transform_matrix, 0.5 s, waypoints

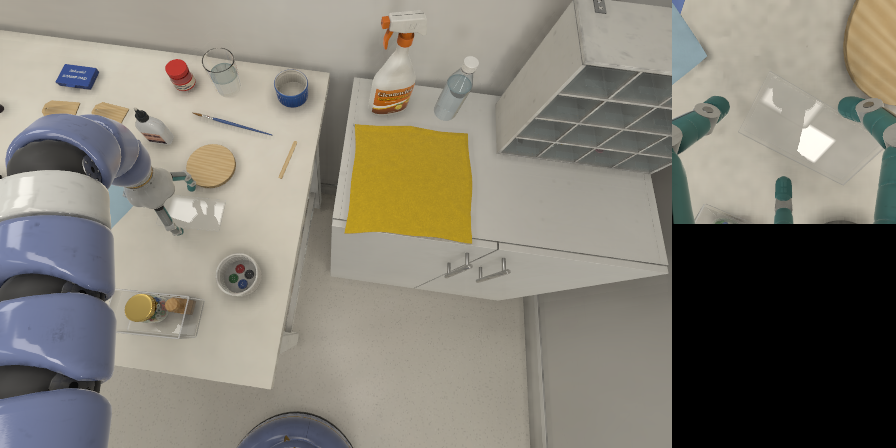R 853 -362 39, 5 6 -100, -68 -73 -8, 106, tips 0 -61 147, 52 30 146, -53 30 147. Camera 426 -494 710, 24 -21 -95, -60 -80 2
matrix: 0.730 -0.682 0.052 0.853 -0.684 -0.727 0.063 -0.362 -0.006 -0.082 -0.997 0.039; gripper: 0.106; thumb: 0.000 -0.061 0.147; index: 0.052 0.030 0.146; middle: -0.053 0.030 0.147

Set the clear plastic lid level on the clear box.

matrix: 0.730 -0.681 0.056 0.854 -0.683 -0.728 0.062 -0.360 -0.001 -0.083 -0.997 0.017; index: 0.053 0.030 0.146
